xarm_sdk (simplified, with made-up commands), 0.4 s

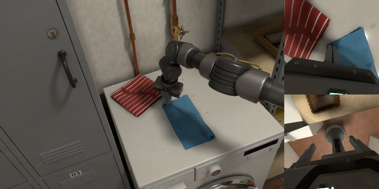R 386 13 370, 0 0 -100, 0 -100 0, 110. L 632 597 23, 12 7 -99, -69 -71 -14, 2. Camera -150 863 918, 69 -14 -71, -32 -94 -13
right.set_servo_cartesian([386.2, 12.5, 370.2, 180.0, 0.0, 0.1])
right.set_gripper_position(850)
left.set_servo_cartesian([632.2, 597.0, 23.3, -172.2, -2.1, -44.3])
left.set_gripper_position(12)

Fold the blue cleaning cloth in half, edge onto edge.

right.set_servo_cartesian([386.3, 13.0, 370.2, 180.0, 0.0, 0.1])
left.set_servo_cartesian([633.2, 597.4, 23.0, -172.3, -2.1, -44.3])
left.set_gripper_position(128)
